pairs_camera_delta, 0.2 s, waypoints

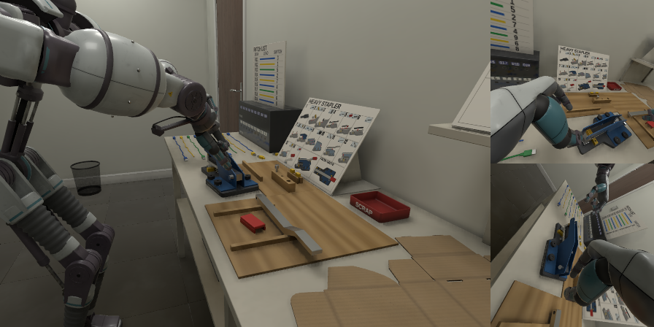R -55 -8 884, 51 80 32, -6 -34 94, 13, tips 22 35 154, 23 82 155, 9 54 92. L -163 -175 1217, 21 88 -43, -95 9 -29, 34, tips 21 -20 153, 21 -95 154, 9 -55 93. Camera 385, 0 -96 -30

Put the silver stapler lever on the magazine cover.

R: position x=+12 y=+0 z=-17 rotation rx=+0.0 ry=+6.2 rz=+5.8 grip=-1 thumb thumb_x=+0 thumb_y=+0 thumb_z=-1 index index_x=+0 index_y=+0 index_z=+0 middle middle_x=+0 middle_y=-1 middle_z=-1 | L: position x=+0 y=+0 z=+0 grip=+1 thumb thumb_x=+0 thumb_y=+0 thumb_z=+0 index index_x=-1 index_y=+0 index_z=+0 middle middle_x=+0 middle_y=+0 middle_z=+0
